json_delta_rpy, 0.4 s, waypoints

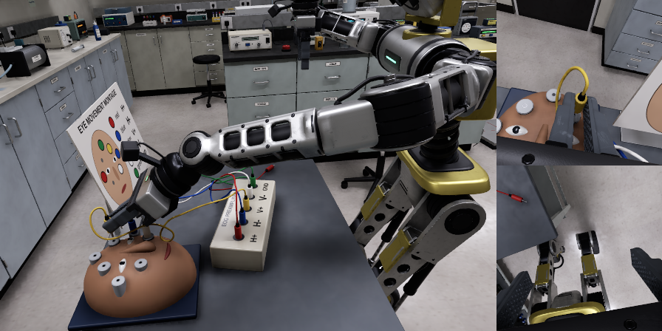R 315 -130 277, 0 0 -100, 0 -100 0, 110. L 688 413 126, 82 11 -57, 12 -99 0, 11. Base. Camera 407 880 487, 7 -88 -48, -100 -5 -5

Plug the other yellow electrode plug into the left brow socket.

{"right": {"position": {"x": 0.1, "y": 0.0, "z": 0.0}}, "left": {"position": {"x": -1.7, "y": 0.3, "z": -12.0}, "grip": 0.00}}
